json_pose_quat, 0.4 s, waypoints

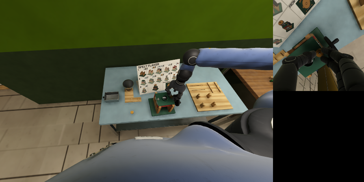R 472 -387 178, 0 0 -100, -72 -70 0, 13, tips 0 -18 177, 15 17 178, -15 17 178. Base. Camera 123 -23 888, 53 -11 -84, -20 -98 0
{"arm": {"position": [0.472, -0.387, 0.178], "rotation": [0.001, 0.921, -0.390, 0.003], "gripper": 0.013, "thumb": [0.000, -0.018, 0.177], "index": [0.015, 0.017, 0.178], "middle": [-0.015, 0.017, 0.178]}, "base": [0.000, 0.000, 0.000]}

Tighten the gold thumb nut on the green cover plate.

{"arm": {"position": [0.472, -0.388, 0.176], "rotation": [0.002, 0.789, -0.614, 0.002], "thumb": [0.000, -0.019, 0.177], "index": [0.015, 0.017, 0.179]}}
